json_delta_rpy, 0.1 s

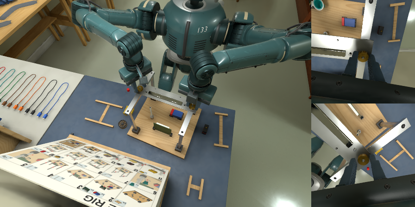R 420 -120 261, 0 0 -100, 83 -56 0, 31. L 441 103 260, 0 0 -100, 20 98 0, 24. Base. Camera 775 105 805, -47 -22 -86, -32 94 -6

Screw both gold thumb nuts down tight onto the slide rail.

{"right": {"position": {"x": 0.1, "y": -0.3, "z": -0.2}, "rotation": {"roll": -0.2, "pitch": 0.4, "yaw": 11.8}}, "left": {"grip": 0.00}}
